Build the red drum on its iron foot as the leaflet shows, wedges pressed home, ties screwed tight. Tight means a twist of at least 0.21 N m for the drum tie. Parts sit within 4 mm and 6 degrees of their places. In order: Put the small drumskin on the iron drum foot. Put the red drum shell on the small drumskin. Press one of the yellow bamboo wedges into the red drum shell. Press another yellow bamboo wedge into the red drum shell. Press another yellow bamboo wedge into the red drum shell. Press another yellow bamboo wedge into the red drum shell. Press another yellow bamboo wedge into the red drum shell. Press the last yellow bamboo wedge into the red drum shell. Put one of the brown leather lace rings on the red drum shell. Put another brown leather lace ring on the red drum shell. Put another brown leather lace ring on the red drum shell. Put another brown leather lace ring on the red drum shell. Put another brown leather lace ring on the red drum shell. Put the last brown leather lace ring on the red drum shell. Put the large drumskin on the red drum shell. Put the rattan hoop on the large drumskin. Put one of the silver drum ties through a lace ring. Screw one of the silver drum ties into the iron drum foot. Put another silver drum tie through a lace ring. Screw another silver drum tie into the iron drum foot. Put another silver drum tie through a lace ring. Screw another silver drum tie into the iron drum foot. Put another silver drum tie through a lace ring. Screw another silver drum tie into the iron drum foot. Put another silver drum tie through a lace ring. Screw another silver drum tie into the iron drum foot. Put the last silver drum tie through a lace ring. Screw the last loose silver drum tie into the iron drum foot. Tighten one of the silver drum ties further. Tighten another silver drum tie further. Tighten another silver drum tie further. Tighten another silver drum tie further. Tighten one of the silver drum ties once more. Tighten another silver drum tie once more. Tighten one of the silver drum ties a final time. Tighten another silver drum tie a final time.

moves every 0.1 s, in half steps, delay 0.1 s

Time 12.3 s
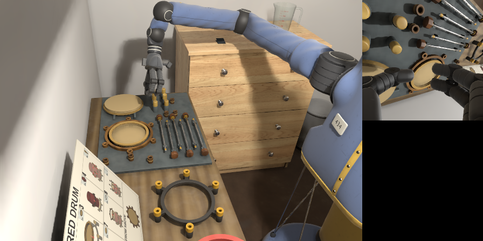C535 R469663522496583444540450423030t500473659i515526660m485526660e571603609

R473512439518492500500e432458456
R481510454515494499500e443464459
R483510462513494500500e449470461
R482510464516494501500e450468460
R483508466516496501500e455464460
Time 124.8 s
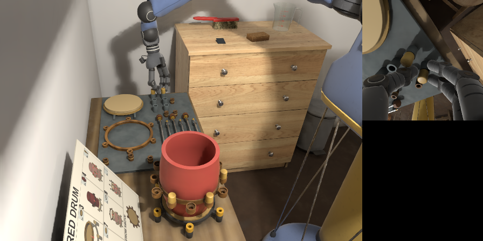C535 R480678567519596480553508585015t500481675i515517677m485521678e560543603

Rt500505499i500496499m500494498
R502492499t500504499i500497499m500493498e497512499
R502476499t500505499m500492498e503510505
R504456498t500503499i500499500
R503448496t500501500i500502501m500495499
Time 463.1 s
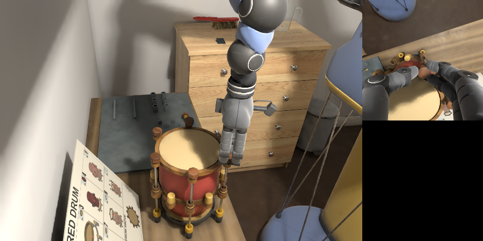C535 R533626393501600498464499407015t500480676i515516677m485520678e519507496

R503498496500544500500i500494498
hold
hold
R501498497501500502500t500509497
Rt500504499i500497499m500496499
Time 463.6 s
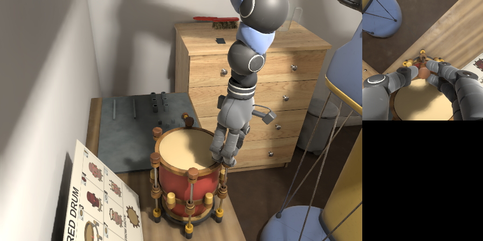C535 R533626392501600499441499419016t500480676i515516677m485520678e519505495

R501496497t500499500i500501500m500501500
Rt500499500i500502500m500502500
Rt500498500i500503500m500503500
R502498499t500497500i500504500m500504500
Rt500495500i500508500m500504500
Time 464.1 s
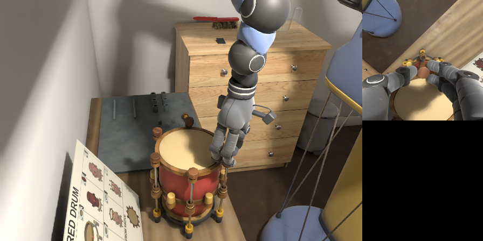C535 R533625392500600499441499419021t500477676i515519677m485523678e519505495

Rt500495500i500508500
Rt500497500
Ri500502500
hold
R502498499500486500500
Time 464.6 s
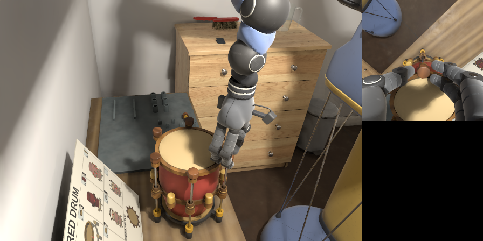C535 R533625392500600499441499419031t500472676i515527677m485526678e519505495

R502498499500464500500e503492501
R502498499500438500500
R500498500500418500500e508478498
R500498500500406500500
R500498500500402500500e512470496
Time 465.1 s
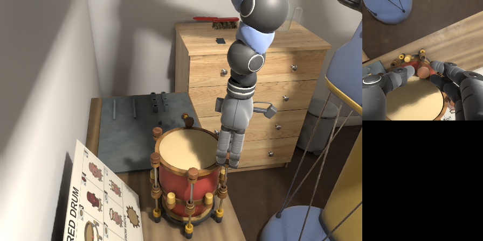C535 R533625393500600499488499401031t500472676i515527677m485526678e521499494

R500498500500402500500
R499498498500402500500e513470491
R499496498500402500500
R499498498501402502500
R500498496501402502500e517470485
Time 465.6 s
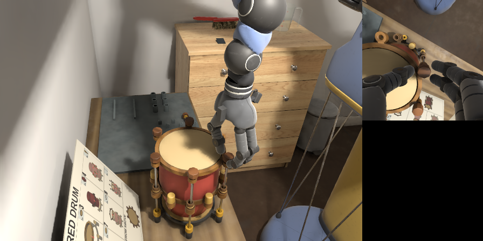C535 R532625393501600498572498431031t500472676i515527677m485526678e525491492

R502498495500402500500
R500496496500402500500e519468484
R500498496500402500500
R503498496500402500500e521468480
R503498496500402500500
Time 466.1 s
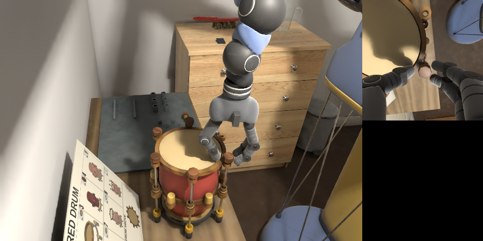C535 R532625392502600499599498515031t500472676i515527677m485526678e531482487

R502496495500400500500e525468478
R504498495500398500500
R504496495498398501500e527466475
R504496495498398501500
R505498497500398500500
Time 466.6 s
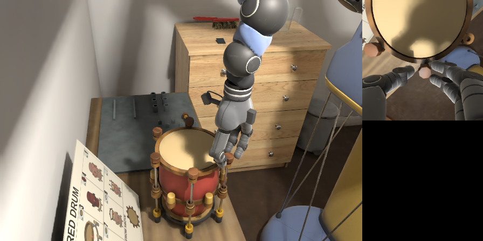C535 R532625391501600500546500589031t500472676i515527677m485526678e539472480

R505500497500398500500e532472470
R505496497500398500500
R506496499500396500500
R506498499500398500500e532472470
R504498500498398501500
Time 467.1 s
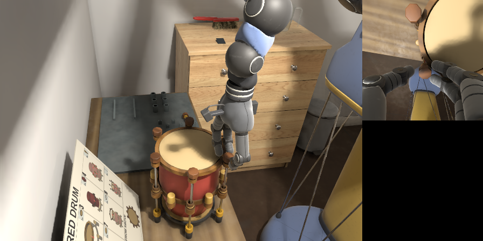C535 R533625390501600500453500588031t500472676i515526677m485526678e548463472

R504498500498398501500
R505498502500398500500e536476470
R505498502500398500500
R504496500500398500500
R503496501500412500500e513492486
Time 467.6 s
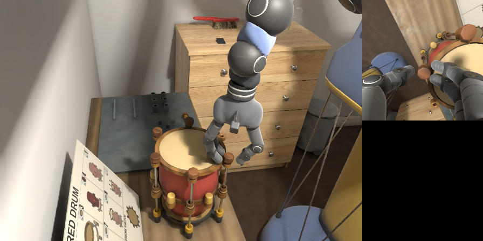C535 R533625391500600500401500513031t500472676i515526677m485526678e558455464

R503498501500432500500e485508510
R501498502500460500500e474516520
R501500502500484500500
hold
hold
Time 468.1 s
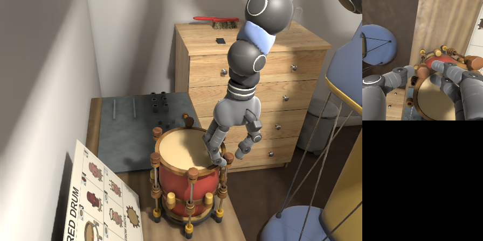C535 R533625392500600499405500470031t500472676i515526677m485526678e556457466

hold
hold
Rt500505500i500496500m500495500
Rt500511500i500489500m500490500
Rt500501500i500501500m500500501
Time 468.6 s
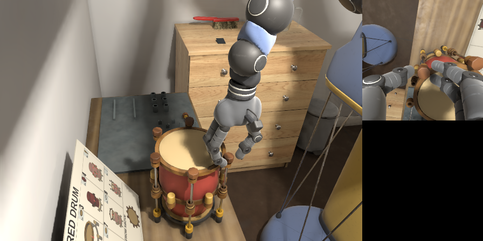C535 R533625391500600499405500470027t500475676i515525677m485524678e556457466

Rt500503499i500498500m500497499
Rt500506498i500497499m500495498
Rt500511496i500492498m500491497
R504498498500506500500i500493498e486510507
R503498496500526500500t500509497i500495499m500491498e460528527
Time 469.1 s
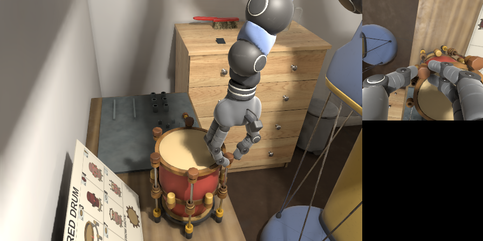C535 R534625391500600499404500470017t500480676i515518677m485521678e555457467

R501496497500552500500m500490497
R500498496500578500500t500509497
R502498495500596500500
R502498495500604500500t500511496i500496499m500490497
R500498496500604500500
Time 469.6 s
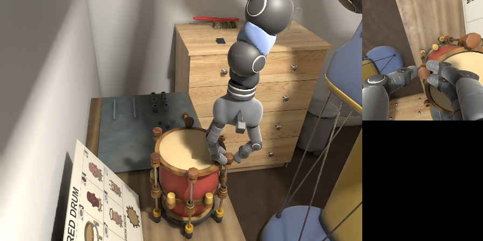C535 R533625391501600499406501533016t500480676i515517677m485521678e545465475

R500498496500602500500
R500498496500604500500
R500498496500604500500e467540519
R501498497500604500500
R501498497500604500500
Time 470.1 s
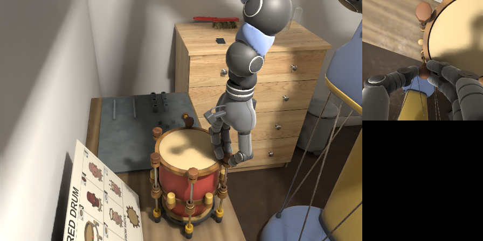C535 R532625391501600500474501596016t500481676i515517677m485521678e536475482

R499500498500604500500e472542519
R499500498500604500500
R502498499500604500500
R502498499500602500500t500509497i500495498m500488496e473540518
R502500499500600500500
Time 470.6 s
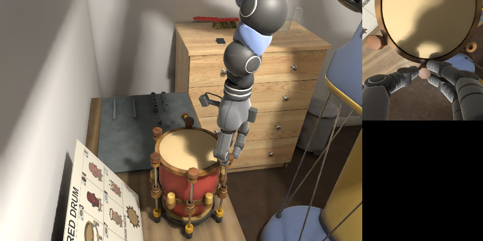C535 R531625392501600499565499576016t500481676i515517677m485521678e529485488

R504498498500598500500
R504498498500598500500e480538517
R504500498500600500500
R504500498500600500500e482536514
R504498498500598500500e488526511
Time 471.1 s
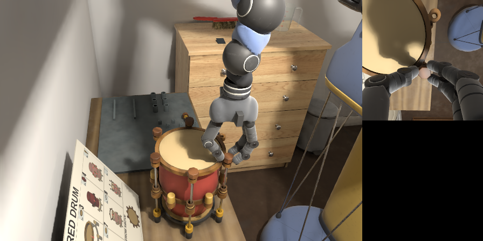C535 R532626393502600499600498494016t500481676i515517677m485521678e523495493

R504498498500592500500e494514505
R503500496500588500500
R504498495500590500500
R503498496500596500500e487532509
R503500496500598500500
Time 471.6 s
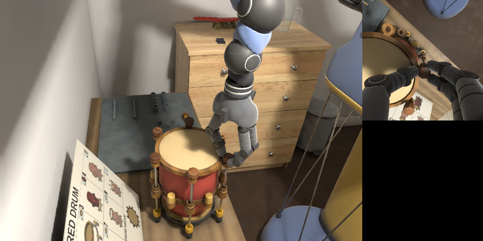C535 R532626393501600498561498420016t500481676i515517677m485521678e521501495

R504498495500598500500
R504498495500598500500e488532504
R504500494500598500500
R504500494501598502500e493524499
R503498496500584500500e503494496
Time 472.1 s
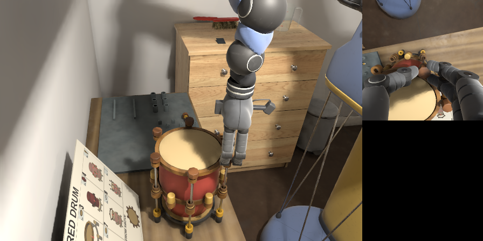C535 R533626393501600499474499403016t500480676i515516677m485520678e518508496

R503498496500562500500e513462491
R501498497500536500500
R501498497
hold
hold
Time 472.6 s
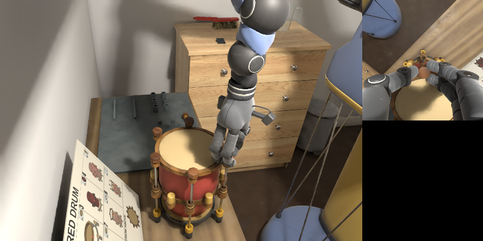C535 R533626392501600499439500421016t500480676i515516677m485520678e520503494

Rt500506498i500498499m500494498
Rt500501500i500499500m500499500
Rt500499500i500501500m500501500
R502498499t500497500i500503500m500503500
R502498499t500497500i500504500m500504500
Rt500495500i500506500m500505500
Ri500507501
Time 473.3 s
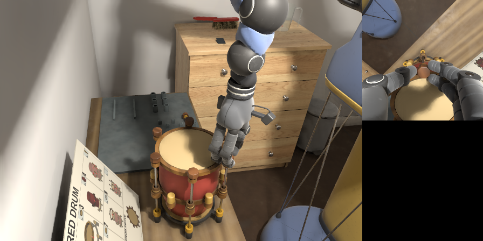C535 R533626392501600499439500421024t500476677i515521677m485524678e520503495

Ri500505501m500502500
hold
hold
R504486498e504488500
R504460498
R501444515501504502500
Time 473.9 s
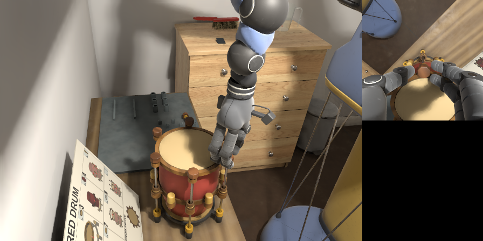C535 R533624392501600499439499421030t500473677i515525678m485526678e521500495

R492450551501512502500
R486466583500520500500e496486592
R480482602499526498500e495496608
R481494608500526500500e497504609
R483498607500526500500e501508612
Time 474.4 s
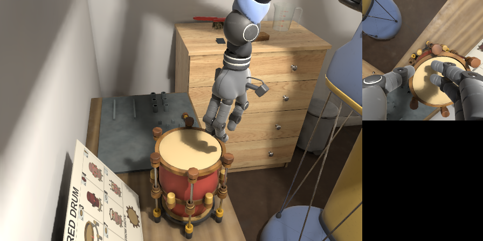C535 R530615411500600498427499431030t500473677i515525678m485526678e521496519

R484498605500526500500e513490604
R482500606502526499500e523472598
R482504606502526499500e523486598
R484512605500526500500e519510607
R483522603500526500500e516526602
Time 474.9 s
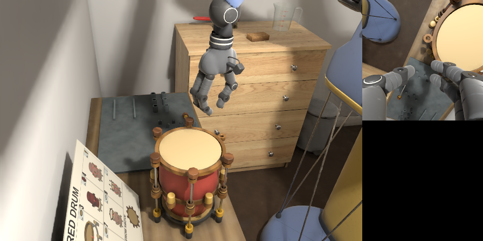C535 R525616440499600498413498451030t500473677i515525678m485526678e526494547

R482534601502524499500e515534596
R484542596503524501500e514542589
R484552591501524502500e515546587
R487558588501522502500e516550579
R488564587502520499500e517552577
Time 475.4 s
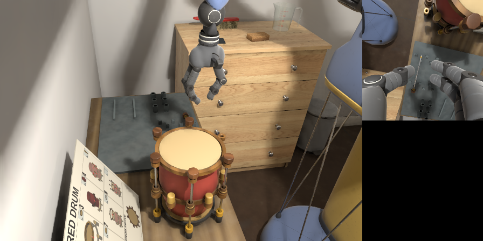C535 R520628467499600498404498472030t500473677i515525678m485526678e531504571

R487566585500520500500
R486566583501520502500e522568578
R486566583501520502500
R486564583501522502500
R486564583501522502500
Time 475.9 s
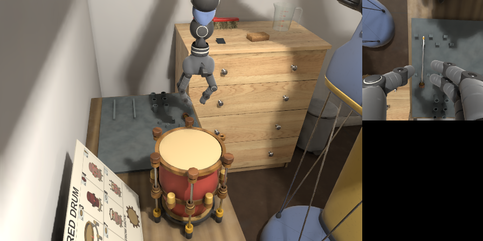C535 R515646491499600498400499491030t500473677i515525678m485526678e538520591

R486566583501520502500e536548567
R486566583501520502500e537544560
R486564583501520502500e540544560
R487566581501520502500e538546557
R488566573499518503500e536544549
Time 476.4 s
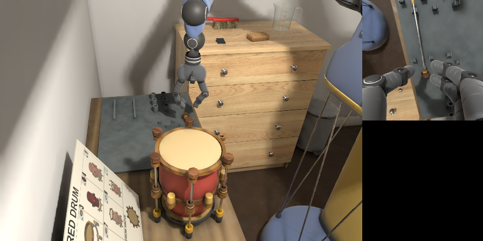C535 R511665514498600499401498510030t500473677i515525678m485526678e547532607

R492562556501514502500e524544533
R498550526e515550521
R500532504e506544512
R503516501e506528508
R501498497e503504505
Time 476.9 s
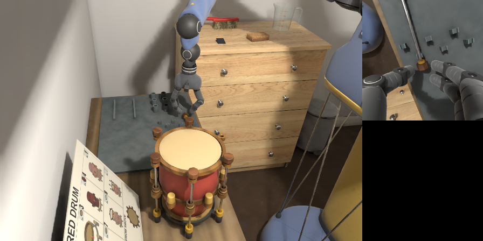C535 R510678524498600500402498518030t500473677i515525678m485526678e551542611

Re505506504
hold
hold
hold
hold
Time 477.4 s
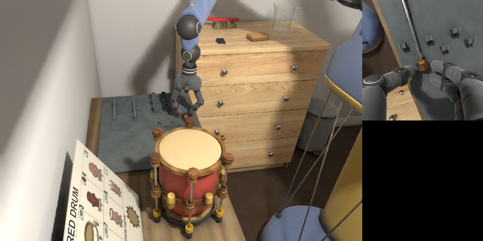C535 R510679524497600499402498518030t500473677i515525678m485526678e551542612

R501494497
hold
hold
hold
R502510499e506524508
R502524499498502501500e508540512
